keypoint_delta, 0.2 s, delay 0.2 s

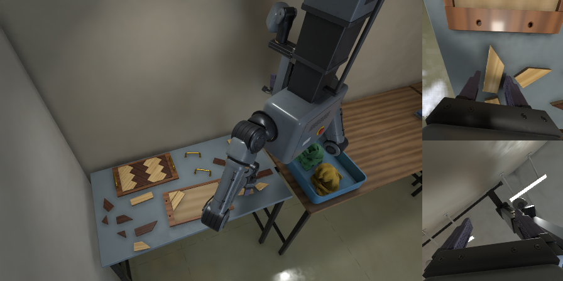R 370 748 1132, -21 -98 4, -69 12 -72, 94. L 234 1265 764, 0 100 0, -16 0 99, 52. Camera 1305, 3 75 66, 100 -4 0

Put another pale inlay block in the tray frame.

R500500500 L499507500500500499500500499
